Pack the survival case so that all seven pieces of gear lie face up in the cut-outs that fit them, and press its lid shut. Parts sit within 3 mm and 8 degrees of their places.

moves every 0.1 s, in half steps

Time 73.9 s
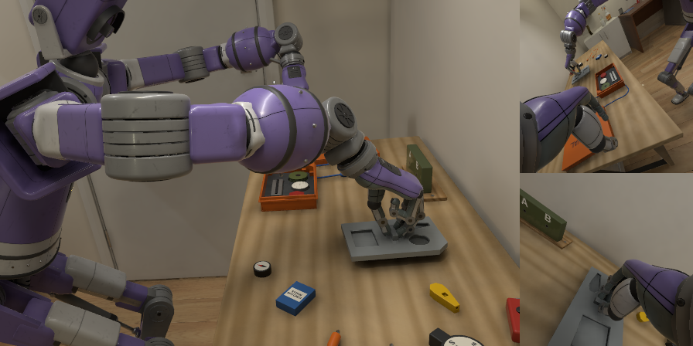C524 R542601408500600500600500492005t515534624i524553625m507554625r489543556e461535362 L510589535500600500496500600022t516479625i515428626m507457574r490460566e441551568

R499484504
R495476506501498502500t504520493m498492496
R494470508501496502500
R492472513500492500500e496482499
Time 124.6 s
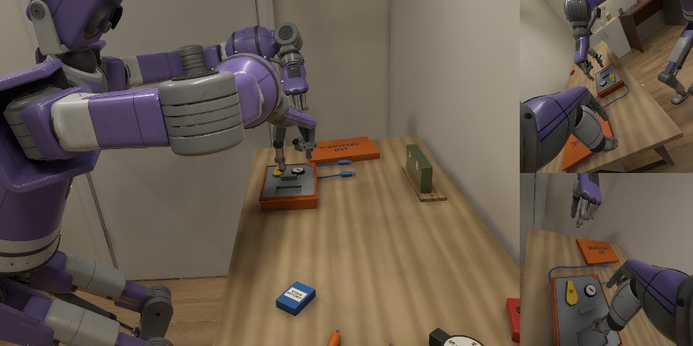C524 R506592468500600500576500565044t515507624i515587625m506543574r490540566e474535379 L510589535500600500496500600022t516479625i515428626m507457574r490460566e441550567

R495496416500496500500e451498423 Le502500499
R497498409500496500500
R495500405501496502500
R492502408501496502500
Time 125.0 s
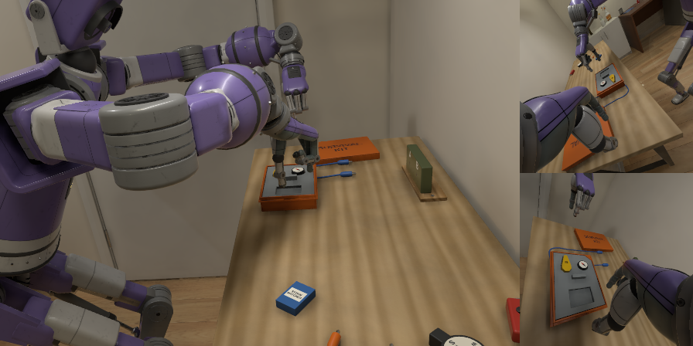C524 R504591447500600501574499567044t515506624i515587625m506543574r490540566e462536362 L510589535500600500496500600022t516479625i515428626m507457574r490460566e441550567

R489504411498494501500
R489504411498494501500
R491502411
R490502409500496500500
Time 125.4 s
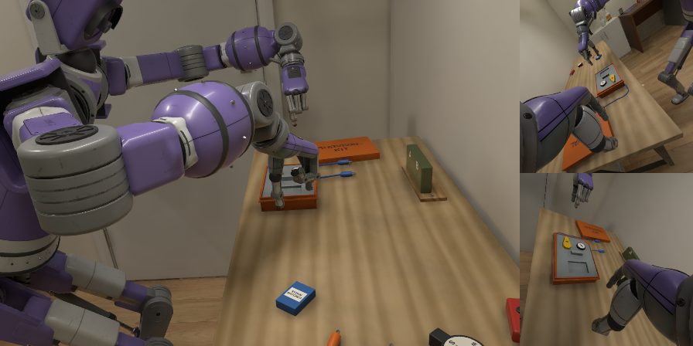C524 R502592430500600500572500569044t515506624i515587625m506543574r490540566e446540349 L510589535500600500496500600022t516479625i515428626m507457574r490460566e441550567

R490502409498494501500
R492504406
R494504406501496502500
R492502406500494500500
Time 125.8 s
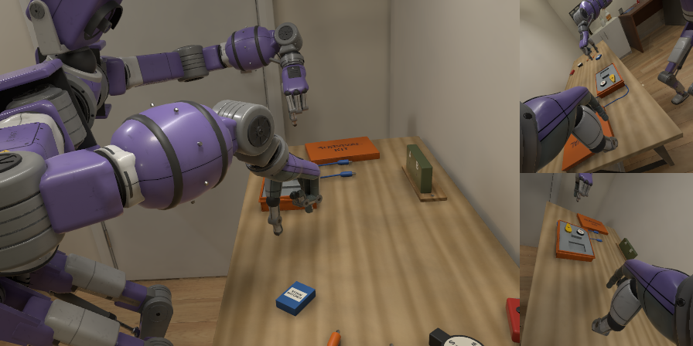C524 R500592407500600501569499572044t515506624i515587625m506543574r490540566e429543342 L510589535500600500496500600022t516479625i515428626m507457574r490460566e441550567

R490502407
R491506411498496501500e446514490
R492512421499496503500
R492518435501496502500
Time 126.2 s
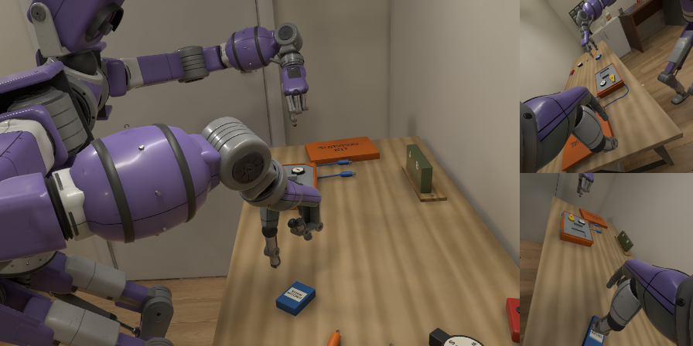C524 R498594389500600500567500574044t515506624i515587625m506543574r490540566e417545339 L510589535500600500496500600022t516479625i515428626m507457574r490460566e441551568

R494524447
R498530459
R501532470497498499500
R500532481
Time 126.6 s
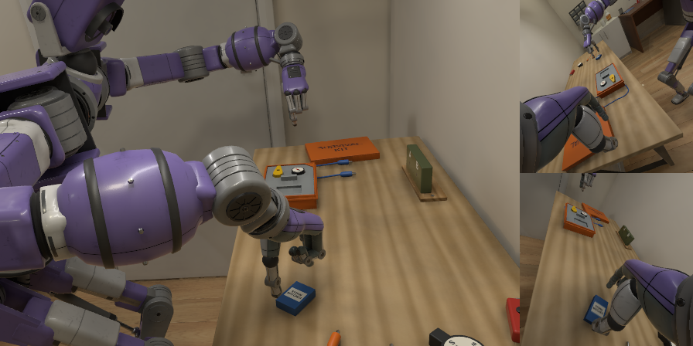C524 R497601381500600500565500576044t515506624i515587625m506543574r490540566e414546339 L510589535500600500496500600022t516479625i515428626m507457574r490460566e441551568

R499528490e498508501 Le499500498
R499524496
R501520497
R499518498
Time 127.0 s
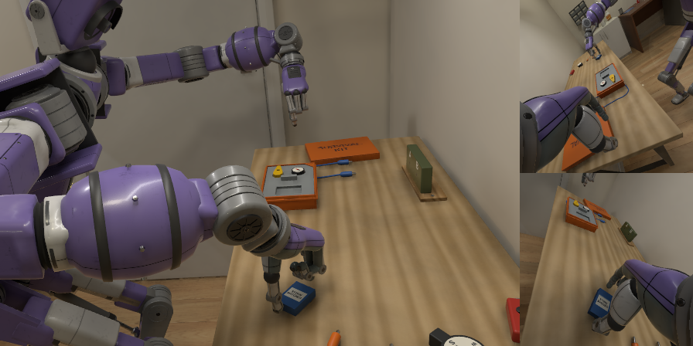C524 R497606380500600500566500576044t515506624i515587625m506543574r490540566e414547339 L509589535500600500496500600022t516479625i515428626m507457574r490460566e441551567

R500512500
R500506500
R500504500
hold
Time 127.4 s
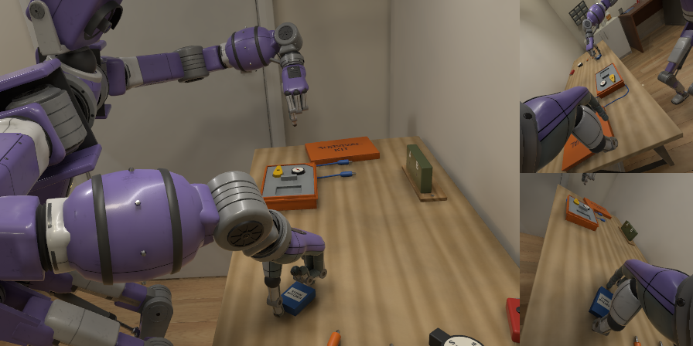C524 R497607380500600500566500576044t515506624i515587625m506543574r490540566e414546339 L509589535500600500496500600022t516479625i515428626m507457574r490460566e441551567

hold
hold
Rt500506500i500494500
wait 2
Rt500504500i500495500
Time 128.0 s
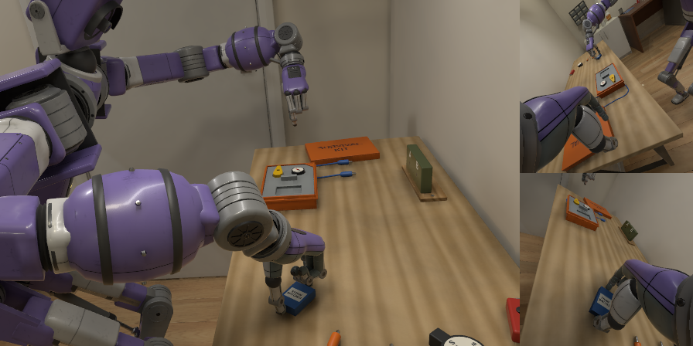C524 R497607380500600500566500576036t515512624i515582625m506543574r490540566e414546339 L510589535500600500496500600022t516479625i515428626m507457574r490460566e441551567

Rt500503500i500495500
Rt500503500i500495500
Rt500504500i500499500
Rt500503500i500497500m500500499
Rt501507499i501492499m500500497r500500498
Rt501510499i501488499r500500497
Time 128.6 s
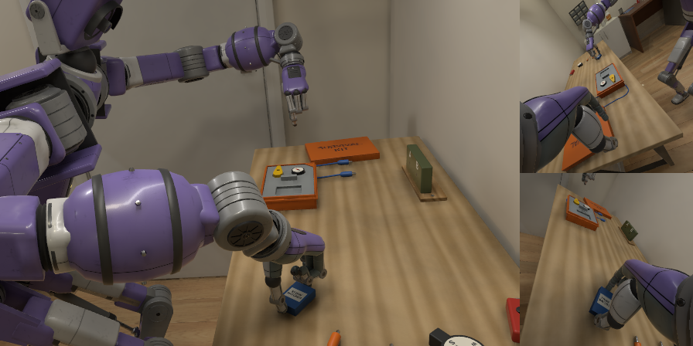C524 R497607380500600500566500576032t515514624i515578625m506544573r490540566e414546339 L510589535500600500496500600022t516479625i515428626m507457574r490460566e441551567

Rm500500497
Rt501512499i501488499m500500497r500500497
Ri501488498m500500497r500500497
Rm500500497
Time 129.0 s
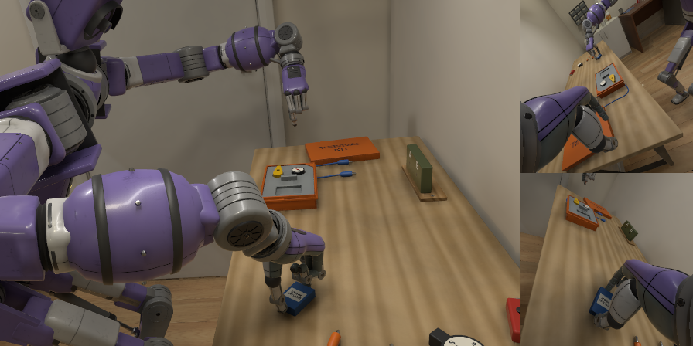C524 R497607380500600500566500576031t515515624i515577626m506544569r490540562e414546339 L510589535500600500496500600022t516479625i515428626m507457574r490460566e441551567

Rm500500497r500500497
hold
R502498499m500500497r500501497
R503496501
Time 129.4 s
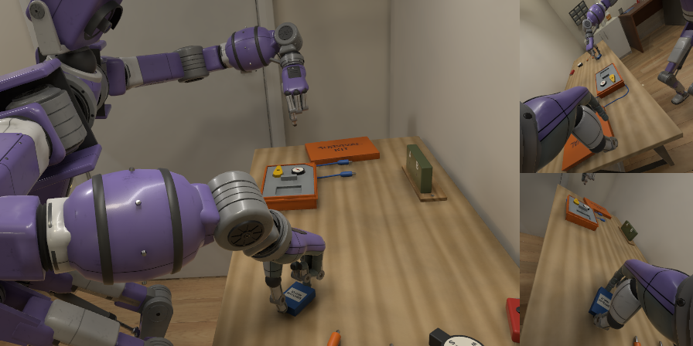C524 R497607380500600500566500576031t515514624i515576625m506544566r490541558e414546339 L510589535500600500496500600022t516479625i515428626m507457574r490460566e441551567

R501494502m500500497r500501498
R500488500
R500482500
R499476503m500501499r500501499
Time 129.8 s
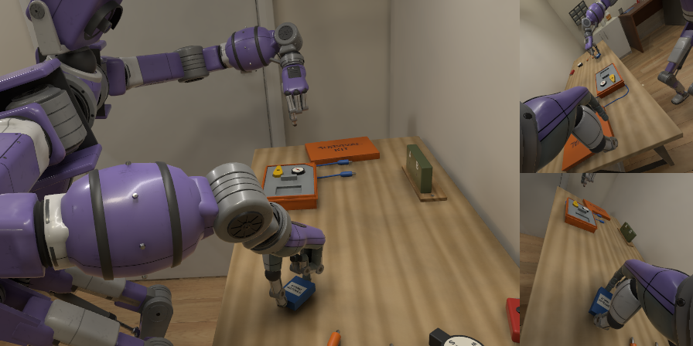C524 R497604380500600500565500576031t515514624i515576625m506544563r490541557e414546339 L510589535500600500496500600022t516479625i515428626m507457574r490460566e441551567

R498470507
R500464515501504502500
R502460527501510502500
R502462541500514500500
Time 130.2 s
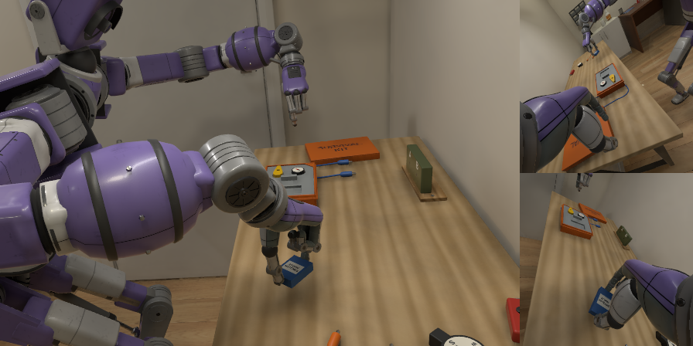C524 R497597383500600500568500573031t515514624i515576625m506545563r490542556e414546339 L510589535500600500496500600022t516479625i515428626m507457574r490460566e441551567

R503466558500520500500
R503478568500524500500
R504486579500528500500
R504492585502532499500
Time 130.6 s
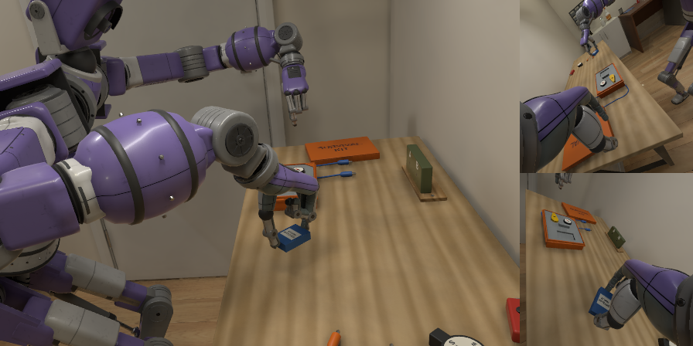C524 R498592400500600499581501558031t515514624i515576625m506545563r490542556e419544339 L509589535500600500496500600022t516479625i515428626m507457574r490460566e441551567

R503496591502534499500
R504498593500534500500
R504498593500534500500
R504498593502534499500e602478544
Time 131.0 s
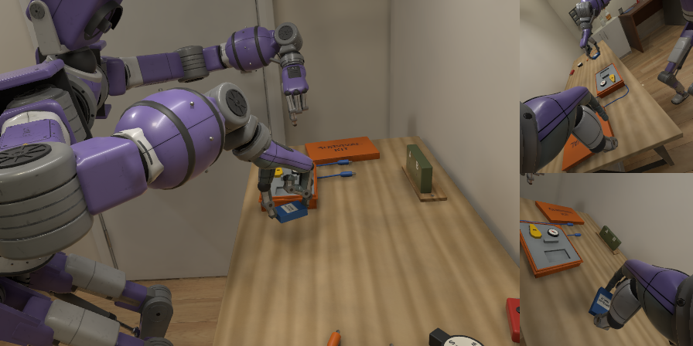C524 R499591417500600499592501539031t515514624i515576625m506545563r490542556e436542344 L510589535500600500496500600022t516479625i515428626m507457574r490460566e441551567

R502498594502534499500
R500496594500534500500
R500500592500534500500e610476589
R501500592500534500500
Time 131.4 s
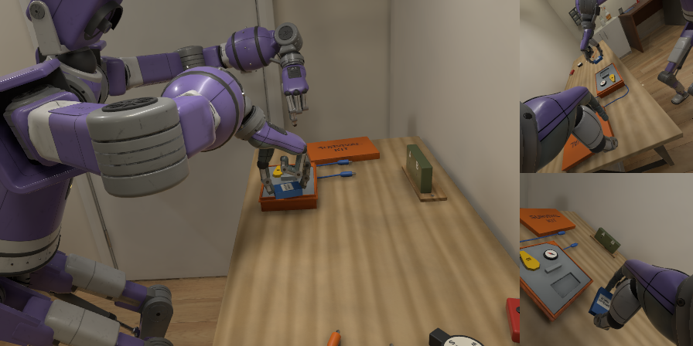C524 R499591440500600500599500511031t515514624i515576625m506545563r490542556e459537360 L510589535500600500496500600022t516479625i515428626m507457574r490460566e441551567

R504500585500534500500
R502506575500528500500
R501512565500520500500
R502514547502512499500
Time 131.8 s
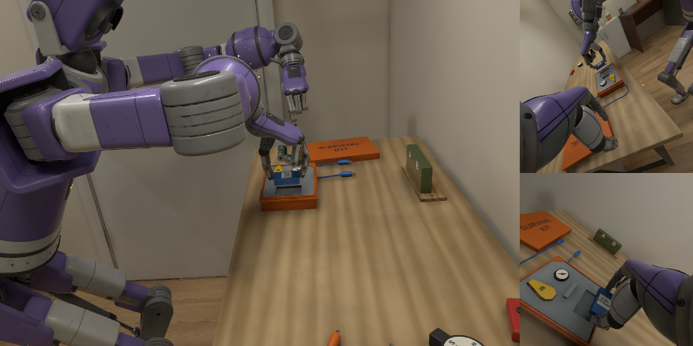C524 R500592455499600500600501493031t515514624i515576625m506545563r490542556e475535380 L510589535500600500496500600022t516479625i515428626m507457574r490460566e441551567

R501516531501506497500
R499518517500504500500e511502522
R499520509
R499516504500500500500
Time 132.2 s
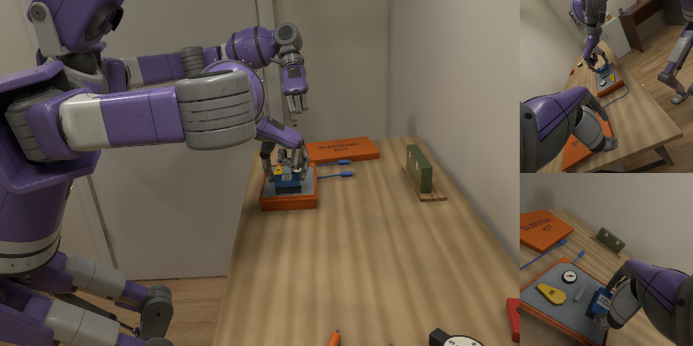C524 R500596459500600500599500490031t515514624i515576625m506545563r490542556e478536386 L510589535500600500496500600022t516479625i515428626m507457574r490460566e441551567

R500514500
R502510499
hold
Rt500513498r500501500
hold
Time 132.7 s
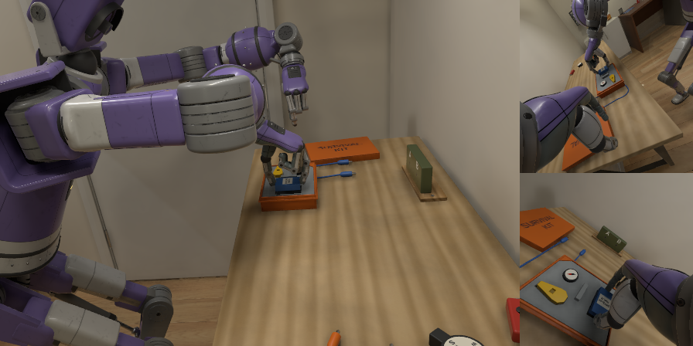C524 R500598459500600500600500490031t515514624i515576625m506545563r490543556e478538386 L510589535500600500496500600022t516479625i515428626m507457574r490460566e441551567

hold
hold
R499500498
hold
